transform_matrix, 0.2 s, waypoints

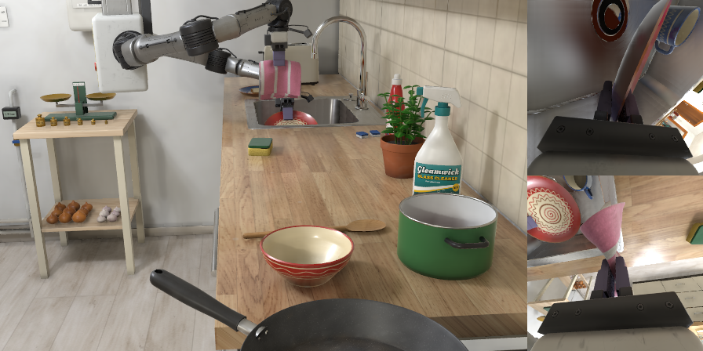R 530 -390 1139, 0 0 -100, -16 -99 0, 7. L 636 -87 868, -9 -58 -81, -13 -80 58, 13. Base. Camera 57 -2381 1415, 19 93 -32, 98 -21 -2
right matrix: 0.988 -0.157 0.004 0.530 -0.157 -0.988 -0.004 -0.390 0.005 0.004 -1.000 1.139; gripper: 0.007
left matrix: 0.987 -0.130 -0.091 0.636 -0.159 -0.801 -0.578 -0.087 0.002 0.585 -0.811 0.868; gripper: 0.013
base: 0.000 0.000 0.000

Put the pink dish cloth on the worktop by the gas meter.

right matrix: 0.988 -0.157 0.005 0.530 -0.157 -0.988 -0.004 -0.390 0.005 0.003 -1.000 1.139; gripper: 0.005
left matrix: 0.987 -0.130 -0.091 0.639 -0.159 -0.801 -0.578 -0.088 0.002 0.585 -0.811 0.839; gripper: 0.000
